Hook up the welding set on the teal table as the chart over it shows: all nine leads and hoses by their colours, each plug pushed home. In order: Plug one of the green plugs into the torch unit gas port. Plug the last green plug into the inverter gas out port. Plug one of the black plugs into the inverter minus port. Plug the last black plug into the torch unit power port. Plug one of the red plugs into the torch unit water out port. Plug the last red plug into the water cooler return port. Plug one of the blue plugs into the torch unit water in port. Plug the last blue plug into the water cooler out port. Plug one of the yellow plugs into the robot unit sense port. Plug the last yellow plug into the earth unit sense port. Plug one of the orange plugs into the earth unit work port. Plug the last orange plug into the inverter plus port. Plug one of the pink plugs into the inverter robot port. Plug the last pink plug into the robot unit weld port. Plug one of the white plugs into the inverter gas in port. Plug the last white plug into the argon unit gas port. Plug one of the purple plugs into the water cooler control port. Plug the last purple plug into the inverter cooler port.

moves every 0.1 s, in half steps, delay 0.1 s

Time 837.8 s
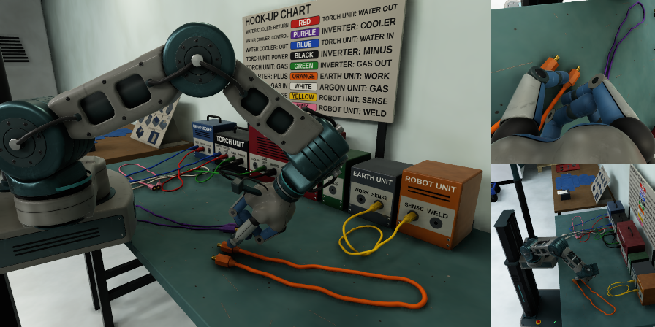C516 R495586407440575528543500590026t500478658i488500629m500523658r523500597e487496371

R491526506504500505500
R496520502
R499514502
R500506500
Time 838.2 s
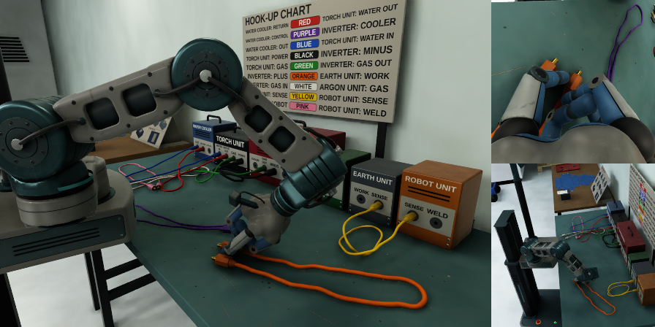C516 R493592408437572530543500590026t500478658i488500629m500523658r523500597e489501372

hold
hold
hold
Rt500506500m500491498
hold
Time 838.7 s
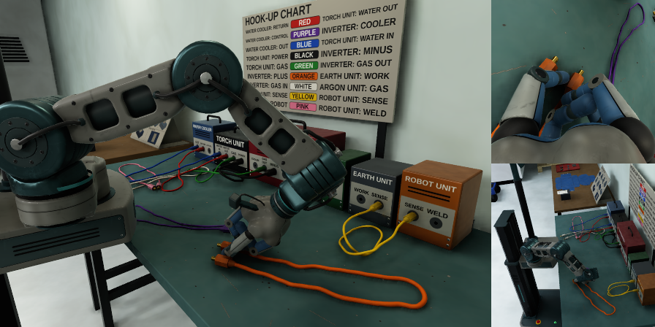C516 R493592408437572530543500590025t500478658i488500629m500522658r523500597e489501372

Rm500491498
Rt500507498m500490496
Rt500510497
Rt500512495
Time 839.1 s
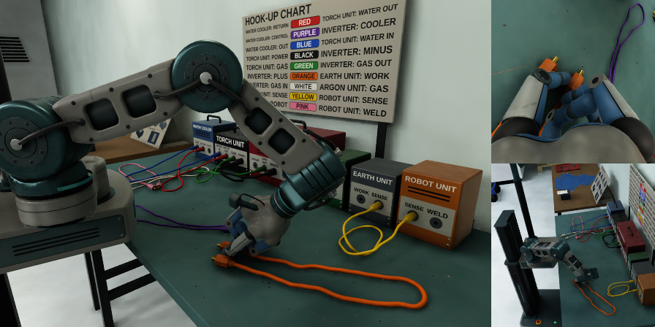C516 R493592408437572530543500590018t500481659i488500630m500518658r523500597e489501372

Rt500514494
Rt500515492
Rt500515491
hold
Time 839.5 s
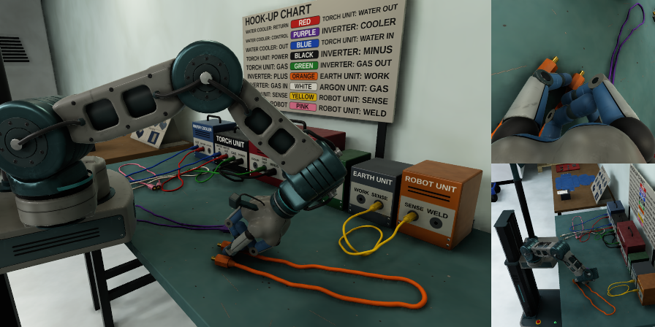C516 R493592408437572530543500590017t500484658i488500629m500520658r523500597e489501372

hold
Rt500497501
Rt500494503
R500492500t500493504
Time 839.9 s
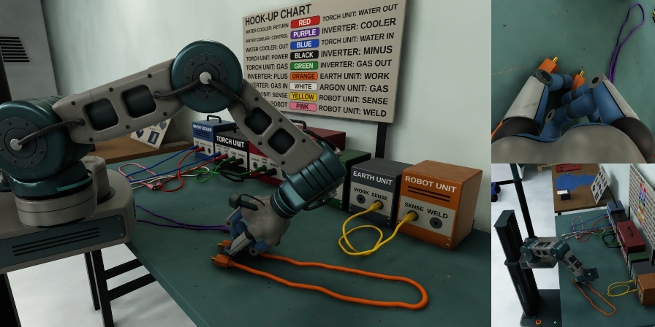C516 R493592408437572530543500590017t500486656i488500629m500522659r523500597e489501372

R498476499
R502460501498506499500t500503500e487476494
R508450506498516499500t500511496
R519448511498526499500
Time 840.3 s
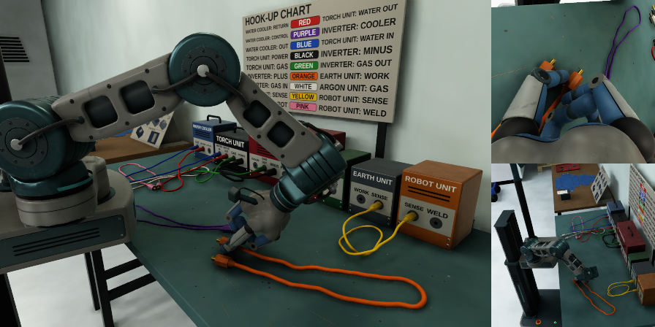C516 R493588408438572531544500590018t500477661i488500629m500514656r523500597e488498371

R531450518498532499500
R544458527498538499500t500508495
R554464534499542497500t500509494
R562470537499546497500t500510493
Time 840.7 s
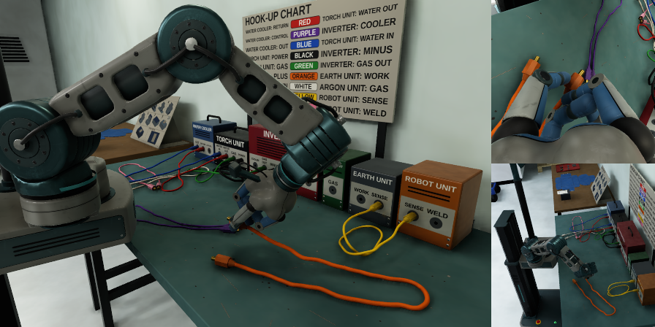C516 R501577413449574544566501575017t500481659i488500629m500518658r523500597e486488369

R564476538498546496500t500512492
R564482538497544498500t500513493
R561486534497542498500t500513495
R559488530497536498500
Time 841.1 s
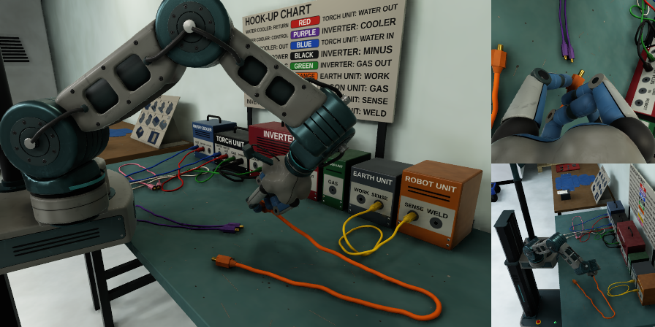C516 R512572420464576555584501554017t500485655i488500629m500521659r523500597e486485370

R556490528498530496500e499498509
R557492526499524497500
R559490523501520498500
R557492519500522500500
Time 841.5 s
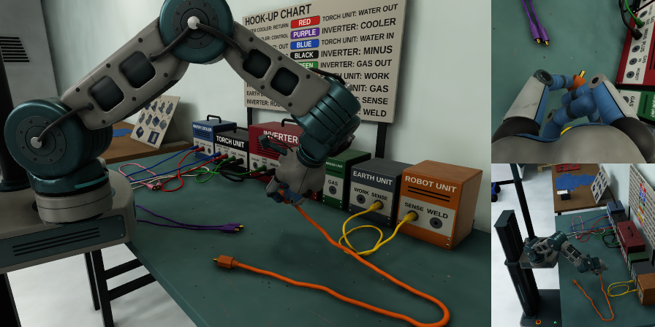C516 R525570427478577560594500534017t500487656i488500629m500523660r523500597e487484372

R548492515500530500500
R542492509501538498500
R542494506501544498500
R546498507501550498500
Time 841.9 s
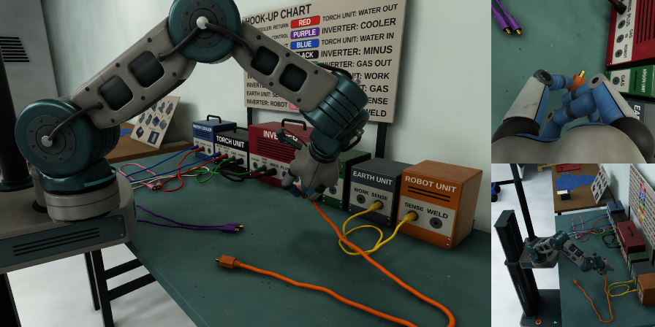C516 R536569430490577563599501514017t500487656i488500629m500523660r523500597e489483374

R549500509499554497500
R552504513499556497500
R553510514501558498500e480486523
R551516517501558498500e483492529
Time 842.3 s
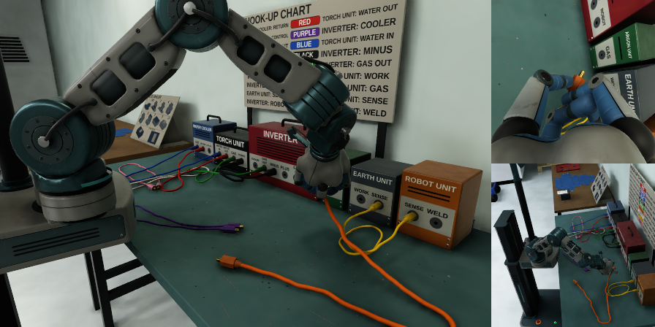C516 R548569433518576562596500472017t500487656i488500629m500523660r523500597e483478377

R546520517499556497500
R541524521499554497500
R536530525498550499500
R530530523498546499500
